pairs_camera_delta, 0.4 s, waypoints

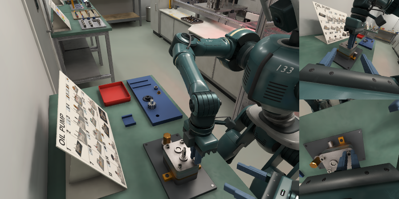R 145 183 647, 2 82 57, 35 52 -78, 12. L 231 210 553, -74 -25 62, 66 -44 61, 75. Base. Camera 631, -2 -82 -57

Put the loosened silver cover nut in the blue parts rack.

R: position x=+0 y=-1 z=+1 rotation rx=-1.3 ry=-45.0 rz=-31.0 grip=-6 | L: position x=+0 y=+0 z=+0 | base forward=+0 left=+0 turn_left=+0.0
